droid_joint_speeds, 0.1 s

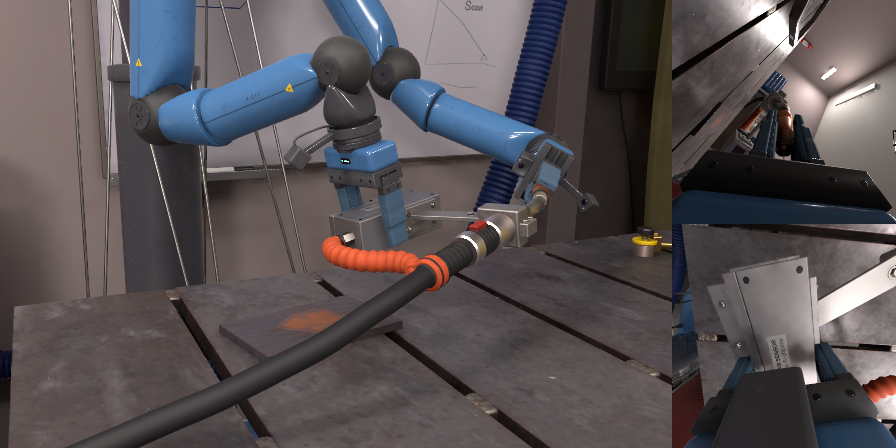R joints 10 -13 123 12 -101 -66, 383 -222 110, 17 18 -97, 86 -51 6, 71. L joints -9 27 45 88 -76 -171, 580 -80 155, 6 -99 -10, 45 -7 89, 23. Torso joints 713. Camera 665 -1094 333, -36 91 -23, 93 37 1

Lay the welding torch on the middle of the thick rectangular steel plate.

[0.00, 0.00, 0.00, 0.00, 0.00, 0.00, 0.36, 0.00, -0.02, 0.02, 0.03, 0.00, -0.11, 0.99, 0.000]
